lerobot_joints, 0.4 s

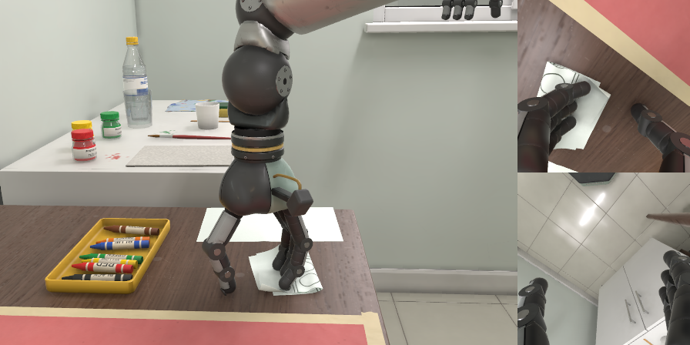R joints 132 -8 -122 69 -72 52 73, 557 51 1076, 0 0 -100, 0 100 0, 126, tips 0 -75 145, 23 74 147, 0 74 147, -23 74 147. L joints 97 68 -125 51 -69 19 -28, 459 703 779, -1 1 -100, 24 97 1, 61, tips 0 41 145, 23 -24 148, 0 -38 147, -23 -40 146. Torso joints 656. Camera 12 1084 1088, 73 -62 -29, -65 -76 -1
{"right_j1.pos": 132.4, "right_j2.pos": -7.8, "right_j3.pos": -121.6, "right_j4.pos": 69.0, "right_j5.pos": -71.5, "right_j6.pos": 52.2, "right_j7.pos": 73.3, "right_grip.pos": 100, "right_thumb_x.pos": 0.0, "right_thumb_y.pos": -75.3, "right_thumb_z.pos": 145.1, "right_index_x.pos": 23.0, "right_index_y.pos": 73.6, "right_index_z.pos": 146.7, "right_middle_x.pos": 0.0, "right_middle_y.pos": 73.6, "right_middle_z.pos": 146.7, "right_ring_x.pos": -23.0, "right_ring_y.pos": 73.6, "right_ring_z.pos": 146.7, "left_j1.pos": 97.2, "left_j2.pos": 67.9, "left_j3.pos": -125.0, "left_j4.pos": 50.9, "left_j5.pos": -69.0, "left_j6.pos": 18.7, "left_j7.pos": -28.2, "left_grip.pos": 48, "left_thumb_x.pos": 0.0, "left_thumb_y.pos": 40.6, "left_thumb_z.pos": 145.3, "left_index_x.pos": 23.0, "left_index_y.pos": -23.7, "left_index_z.pos": 147.5, "left_middle_x.pos": 0.0, "left_middle_y.pos": -38.2, "left_middle_z.pos": 146.7, "left_ring_x.pos": -23.0, "left_ring_y.pos": -39.6, "left_ring_z.pos": 146.3, "t1.pos": 655.5}

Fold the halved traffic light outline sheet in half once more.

{"right_j1.pos": 132.5, "right_j2.pos": -7.8, "right_j3.pos": -121.6, "right_j4.pos": 69.0, "right_j5.pos": -71.6, "right_j6.pos": 52.2, "right_j7.pos": 73.3, "right_grip.pos": 100, "right_thumb_x.pos": 0.0, "right_thumb_y.pos": -75.3, "right_thumb_z.pos": 145.1, "right_index_x.pos": 23.0, "right_index_y.pos": 73.6, "right_index_z.pos": 146.8, "right_middle_x.pos": 0.0, "right_middle_y.pos": 73.6, "right_middle_z.pos": 146.8, "right_ring_x.pos": -23.0, "right_ring_y.pos": 73.6, "right_ring_z.pos": 146.8, "left_j1.pos": 98.1, "left_j2.pos": 68.7, "left_j3.pos": -124.8, "left_j4.pos": 52.1, "left_j5.pos": -69.2, "left_j6.pos": 17.5, "left_j7.pos": -28.1, "left_grip.pos": 50, "left_thumb_x.pos": 0.0, "left_thumb_y.pos": 41.0, "left_thumb_z.pos": 145.3, "left_index_x.pos": 23.0, "left_index_y.pos": -44.1, "left_index_z.pos": 145.8, "left_middle_x.pos": 0.0, "left_middle_y.pos": -39.9, "left_middle_z.pos": 146.5, "left_ring_x.pos": -23.0, "left_ring_y.pos": -38.6, "left_ring_z.pos": 146.3, "t1.pos": 655.3}
